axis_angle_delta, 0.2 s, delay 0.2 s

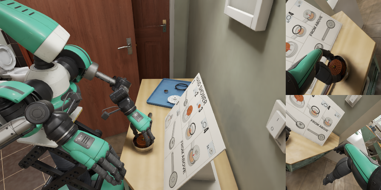R 376 -329 192, 0 0 -100, 99 -14 0, 96, tips 15 -12 123, 21 106 124, 4 106 125, -13 107 122, -28 104 102. L 442 -68 34, 8 9 -99, -82 58 -1, 52, tips 16 -13 124, 24 -80 125, 7 -80 125, -10 -43 56, -22 -41 51. Base. Camera 558 -614 611, -15 83 -53, 99 13 -8

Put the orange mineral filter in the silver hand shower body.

right position: 0.0 0.0 0.0; thumb: 0.0 0.0 0.0
left position: 0.0 0.0 -0.1; gripper: 5.1; thumb: 0.0 0.1 0.0; index: 0.0 0.0 0.0; middle: 0.0 0.0 0.0; ring: 0.0 0.0 0.0; little: 0.1 0.0 0.0
base: 0.0 0.0 0.0
